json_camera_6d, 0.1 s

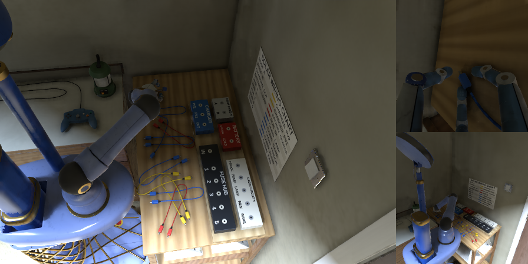R -217 -217 1702, 24 -23 94, -26 92 29, 39, tips 0 -27 146, 24 14 147, -24 14 147. Base. Camera 2098, 4 -56 -83
{"arm": {"position": [-0.217, -0.217, 1.702], "rotation": [0.934, 0.316, -0.165, -0.261, 0.921, 0.288], "gripper": 0.039, "thumb": [0.000, -0.027, 0.146], "index": [0.024, 0.014, 0.147], "middle": [-0.024, 0.014, 0.147]}, "base": [0.000, 0.000, 0.000]}

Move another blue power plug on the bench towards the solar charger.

{"arm": {"position": [-0.217, -0.218, 1.699], "rotation": [0.934, 0.316, -0.166, -0.291, 0.944, 0.158], "gripper": 0.041, "thumb": [0.000, -0.027, 0.146], "index": [0.024, 0.015, 0.147], "middle": [-0.025, 0.015, 0.147]}, "base": [0.000, 0.000, 0.000]}
